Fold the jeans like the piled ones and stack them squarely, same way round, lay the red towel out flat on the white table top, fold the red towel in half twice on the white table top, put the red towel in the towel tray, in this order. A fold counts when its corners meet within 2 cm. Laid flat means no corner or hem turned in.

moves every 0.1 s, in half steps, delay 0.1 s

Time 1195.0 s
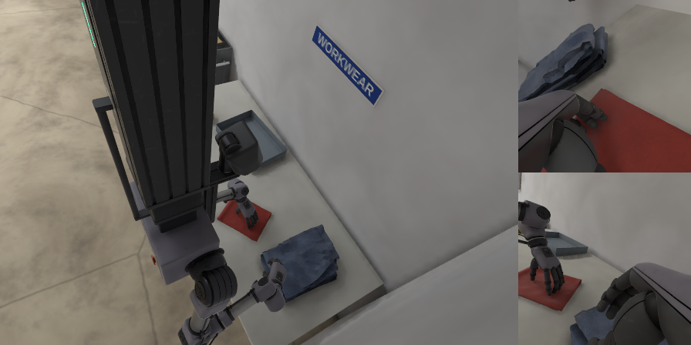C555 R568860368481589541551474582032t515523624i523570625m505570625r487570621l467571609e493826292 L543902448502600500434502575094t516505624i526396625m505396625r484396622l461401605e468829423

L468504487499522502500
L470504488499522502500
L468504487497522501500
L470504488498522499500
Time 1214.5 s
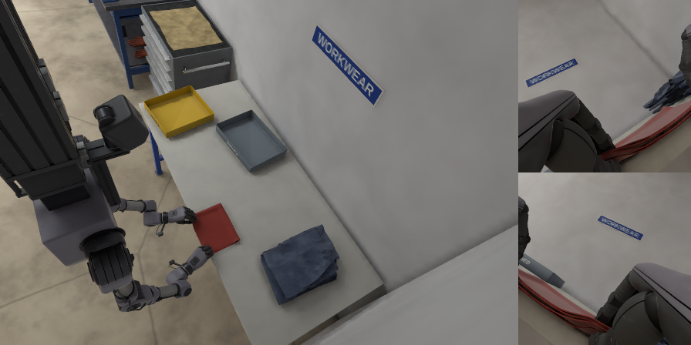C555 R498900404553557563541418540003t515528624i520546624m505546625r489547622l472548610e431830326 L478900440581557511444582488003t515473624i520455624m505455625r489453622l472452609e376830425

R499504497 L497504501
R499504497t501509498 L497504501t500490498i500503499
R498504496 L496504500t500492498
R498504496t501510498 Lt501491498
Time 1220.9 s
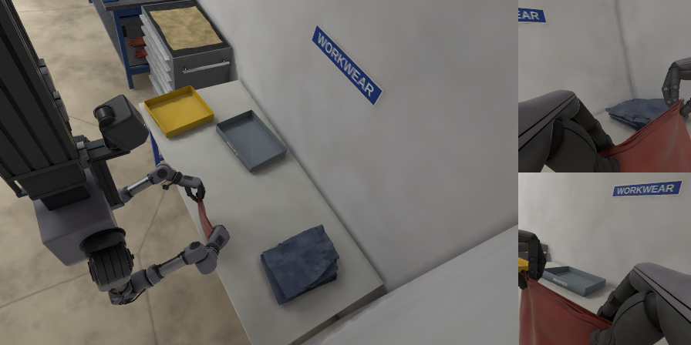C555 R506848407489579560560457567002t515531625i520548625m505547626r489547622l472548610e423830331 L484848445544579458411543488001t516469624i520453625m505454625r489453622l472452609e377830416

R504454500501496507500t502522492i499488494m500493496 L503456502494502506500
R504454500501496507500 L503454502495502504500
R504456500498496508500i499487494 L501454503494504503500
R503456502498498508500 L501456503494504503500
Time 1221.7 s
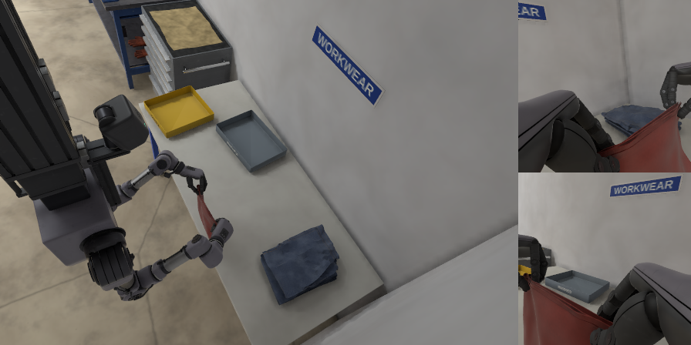C555 R507832407480578559562463569001t515532624i521549625m505547625r489547622l472548610e430830335 L485832445538578451408537487001t516469624i520452625m505454625r489453622l472452609e383830421

E502499
E516496
E543488
E577479
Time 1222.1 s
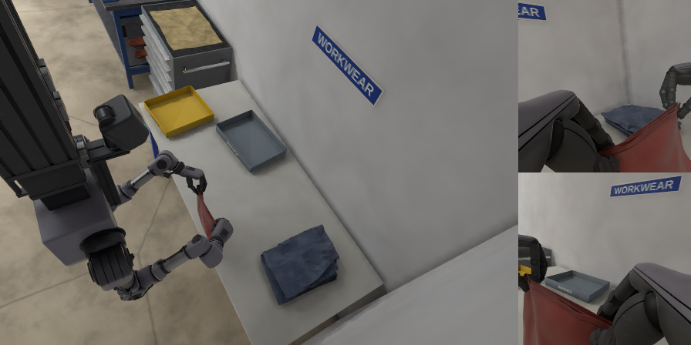C555 R506832408480578559562463569001t515532624i521549625m505547625r489547622l472548610e430830335 L485832445538578451408537487001t516469624i520452625m505454625r489453622l472452609e383830421

E608470
E629464
E635462
E625465
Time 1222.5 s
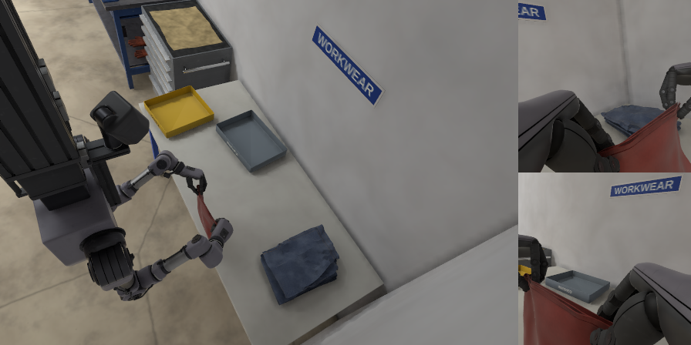C555 R506832408480578559562463569001t515532624i521549625m505547625r489547622l472548610e430830335 L485832445538578451408537487001t516469624i520452625m505454625r489453622l472452609e383830421

E600472
E563483
hold
hold
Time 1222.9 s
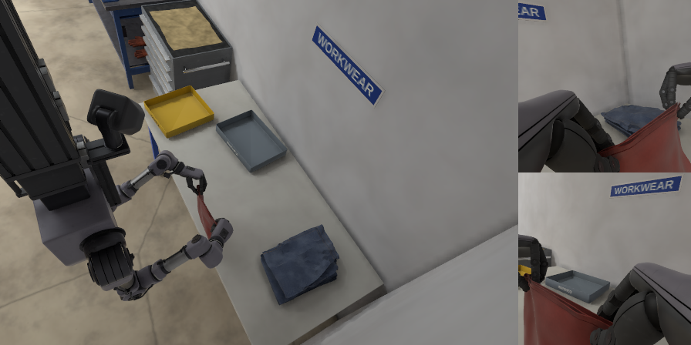C555 R506833408480578559562463569001t515532624i521549625m505547625r489547622l472548610e430830335 L485832445538578451408537488001t516469624i520452625m505454625r489453622l472452609e383830421

hold
hold
hold
hold
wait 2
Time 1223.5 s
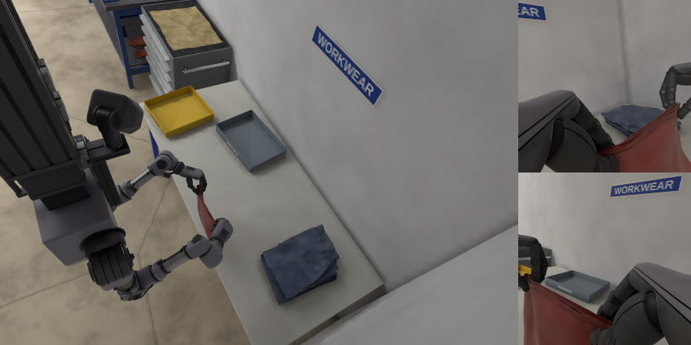C555 R506832408480578559562463569001t515532624i521549625m505547625r489547622l472548610e430830335 L485832445538578451408537488001t516469624i520452625m505454625r489453622l472452609e383830421

hold
E495501
E475506
E444515
E409525
E381533
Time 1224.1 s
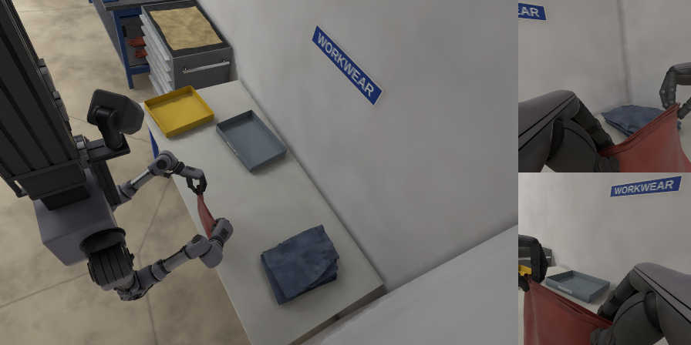C555 R506832408480578559562463569001t515532624i521549625m505547625r489547622l472548610e430830335 L485832445538578451408537488001t516469624i520452625m505454625r489453622l472452609e383830421

E366538
E366537
E384532
E415524
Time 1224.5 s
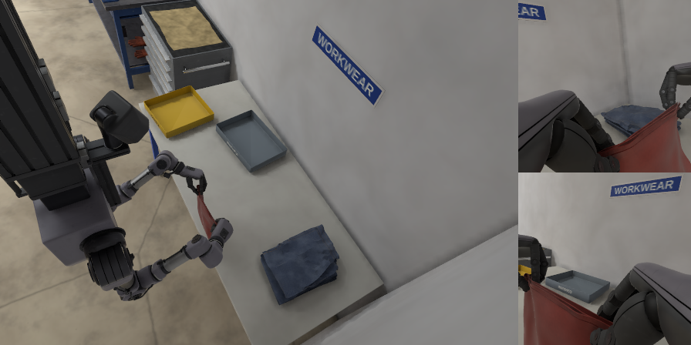C555 R506832408480578559562463569001t515532624i521549625m505547625r489547622l472548610e430830335 L485832445538578451408537488001t516469624i520452625m505454625r489453622l472452609e383830421

hold
hold
hold
hold
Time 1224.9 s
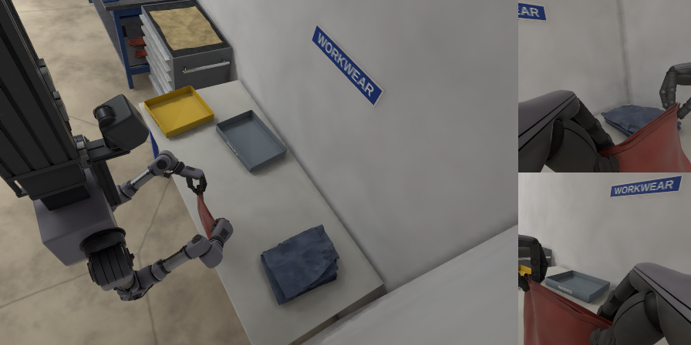C555 R506832408480578559562463569001t515532624i521549625m505547625r489547622l472548610e430830335 L485832445538578451408537488001t516469624i520452625m505454625r489453622l472452609e383830421

hold
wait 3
B501503500
B503508501
Rt502518494i499488495m500494497 B504514501
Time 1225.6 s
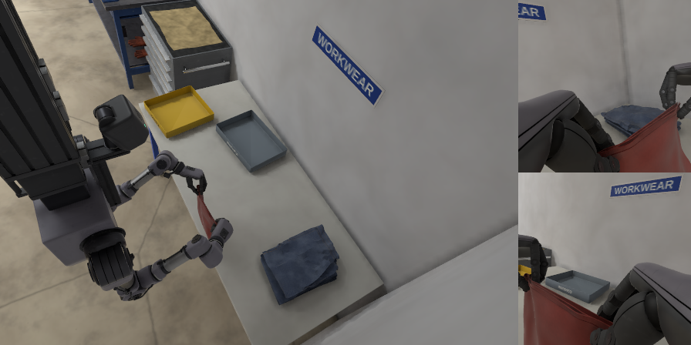C555 R506833408480578559562463569001t515532624i521549625m505547625r489547622l472548610e430830335 L485833445538578451408537487001t516469624i520452625m505454625r489453622l472452609e383830421

Rt501512497i499492497m500496498 B505520501
Rt501510497i499493497 B506526502
Rt501510497 Lt501482494i499511495m500505498 B508531502
Lt501480493i499512494 B509537503
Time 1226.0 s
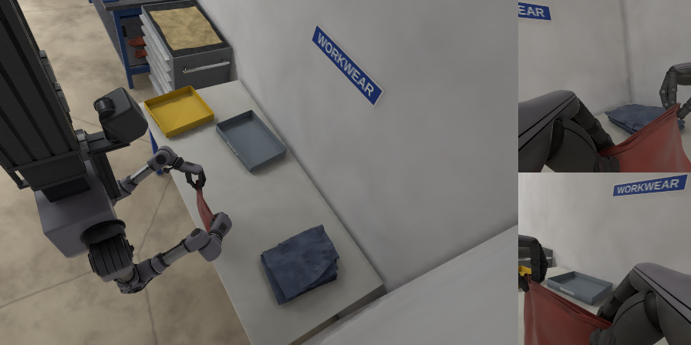C555 R504833416480578559562463570002t515531625i520548625m505547625r489547622l472548610e428830343 L483833453539578451408537487001t516469624i520452625m505454625r489453622l472452609e381830429

Lt502479493i499513494m500506497 B510542503
Rt501514496i499493497 B511546503
Rt501516495i499492497m500496498 B513551503
Rt502518495i499491497m500495498 B514555504
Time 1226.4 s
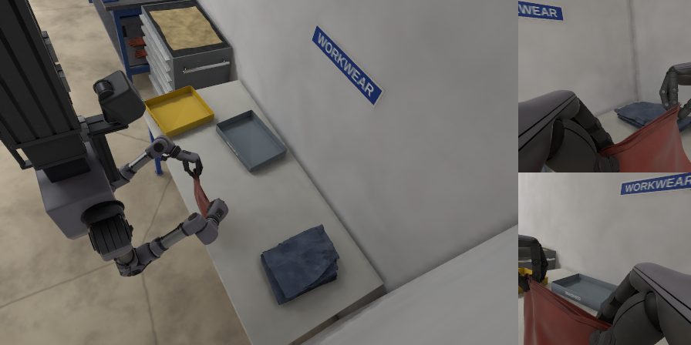C555 R499833433479578559561463570002t515530624i520547624m505547625r489547622l472548610e423830360 L477833471539578452408537486001t516468624i521451625m505454625r489453622l472452609e376830445

Rt501516496i499493497m500496498 B514557504
Rt502517495i499491496m500495498 Lt501482494i499511495m500505497 B515562504
Rt501515495i499491496 Lt501480493i499513494 B516566504
Rt501510497i499493497m500497498 Lm500506497 B516568505
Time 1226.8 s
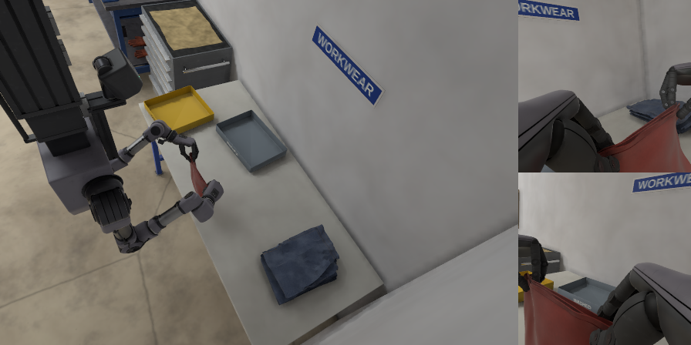C555 R492833458479578559560463571002t515531624i521549625m505547626r489547622l472548610e417830384 L470833495540578452408537485001t516468624i521451625m505454625r489453622l472452609e368830469

Rt501511497m500496498 Lt501482494i499511495m500505497 B517571505
Rt501510497m500497498 Lt501480493i499513494m500506497 B517571505
Rt501511497i499492497m500496498 Lt501482494i499511495m500505497 B518573505
Rt501510497i499493497 Lt501485495i499510496m500505498 B518573505
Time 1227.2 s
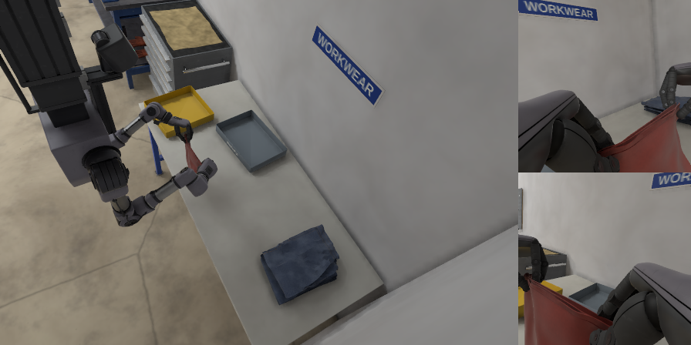C555 R483833489478578558559463572002t515531624i521549625m505547626r489547622l472548610e409830414 L460833525540578452409537484001t516468624i521451625m505453625r489453622l472452609e359830498

Lt501487496i499509496m500504498 B519575505
Lt500491498i499507497m500503499 B519575505
Lt500490497i499508497 B518573505
R502500497t501511497i499492497 Lt500491498i499507498 B517573505
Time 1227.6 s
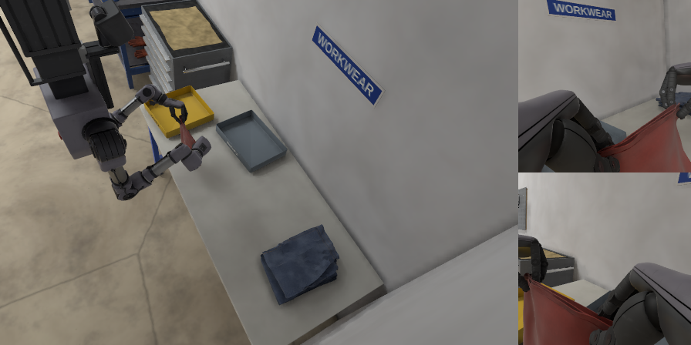C555 R473832522477578558558463572002t515531624i521549625m505547625r489547622l472548610e400830445 L449832558541578453409537483001t516469624i521451625m505453625r489453622l472452609e349830528

Rt501510497i499493497 B517573505
Lt500489497i499507497 B517570505
Rt501512497i499492497 Lt500490497 B517568505
Rt501514496i499491496 B517566505
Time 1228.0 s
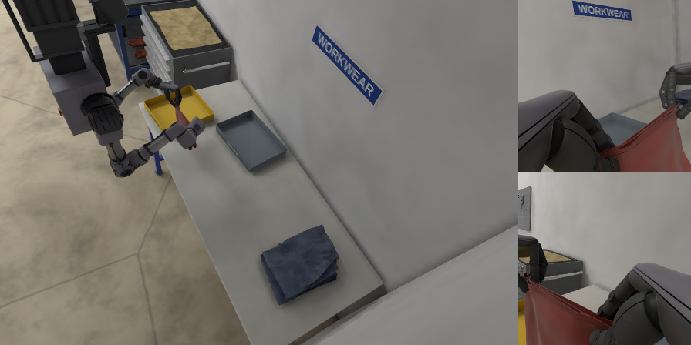C555 R462833553476578558557463573002t515531624i521549625m505547625r489547622l472548610e391830475 L438832589542578454409537481001t515470625i520453625m505454625r489453622l472452609e338830557

Rt501511497i499492497 Lt501487496i499507497m500503498 B516563504
Lt501489497i500505498 B515560504
Rt501514496i499491496 Lt501488497i500506498 B513555504
Rt501516495i499490496m500495498 Lt500489497i500505498m500502499 B512552504
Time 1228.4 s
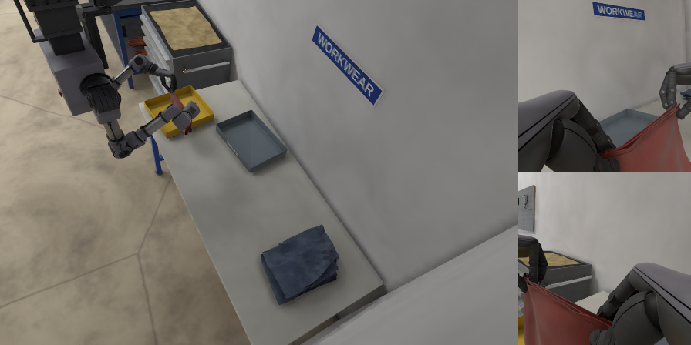C555 R453832580475578558556463574002t515531624i521549625m505547625r489547622l472548610e382830501 L428832616542578454409537480001t515470624i520453624m505454625r489453622l472452609e329830583

Rt501514496i499491496m500496498 Lt500488497m500503499 B511548503
Rt501511497i499492497 Lt500490497m500502499 B511543503
Rt501511497i499494497m500497498 B510537502
B508532502
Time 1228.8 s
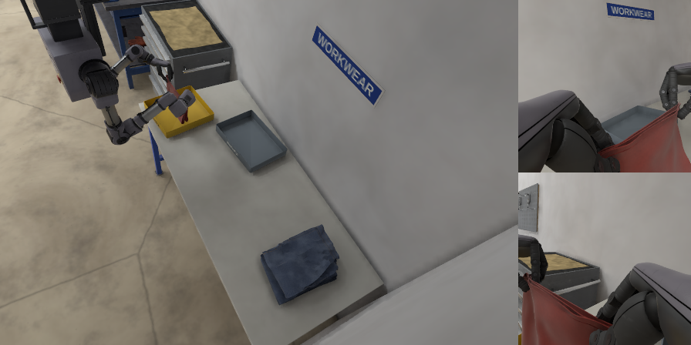C555 R444833603475578557555463575002t515530624i520547625m505547625r489547622l472548610e374830525 L419832638543578455410537479001t516469624i521451625m505454625r489453622l472452609e319830607

Rt501513496i499493497m500496498 B506527502
Rt501516496i499492497 B505522502
Rt501511497i500495498m500497499 Lt500488497i499508497m500503499 B504515501
Rt501514496i499494497m500496498 Lt500490497i499507497 B503510500
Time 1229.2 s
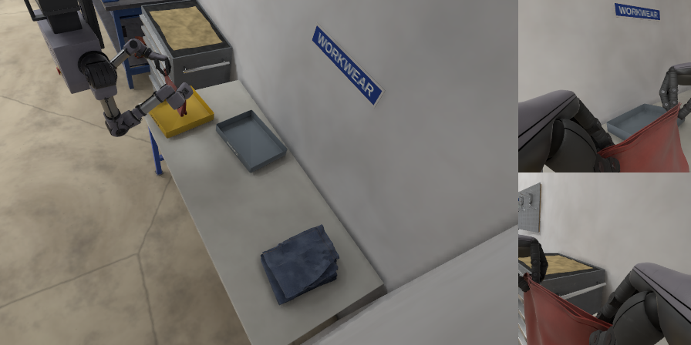C555 R440833613474578557555463575002t515530624i520547624m505547625r489547622l472548610e371830533 L415832648543578455410537479002t516469624i521451625m505454625r489453622l472452609e316830614

Rt501517495i499491496m500495497
Rt501515496i499493497m500496498
Rt501517495i499492497m500495498 Lt501487497i499506498
Rt502519494i499491496 Lt501485496i499507497m500503498
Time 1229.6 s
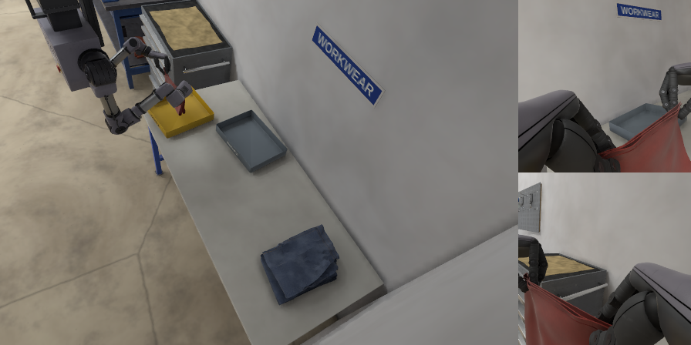C555 R440833615474578557555463575002t515530624i520547624m505547625r489547622l472548610e370830536 L415832651543578455410537479001t515471624i520453624m505454625r489453622l472452609e315830617

Rt502521493i499489495m500494497 Lt501483495i499509496m500504498
Rt502519494i499489496 Lt501485495i499509496m500504498
Rt501512497i499492497m500496498 Lt500490498i499507498m500502499
Rt501510497i499493497m500497498
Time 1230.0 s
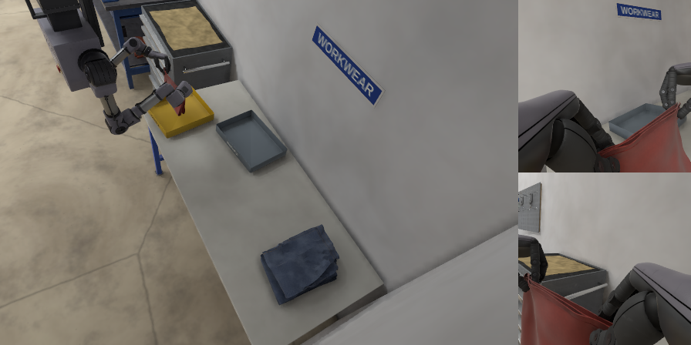C555 R440833615474578557555463575001t515531624i521548625m505547626r489547622l472548610e370830535 L415832650543578455410537479001t516469624i520452625m505454625r489453622l472452609e316830617

hold
Lt500490497
hold
R500500500 L500500500
